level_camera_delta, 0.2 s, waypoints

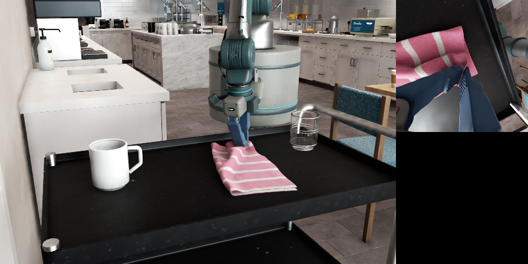R 118 343 992, 8 98 15, 47 -17 87, 2. Camera 1215, 0 30 95, 100 1 0

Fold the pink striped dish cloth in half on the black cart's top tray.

R511481488500500500498
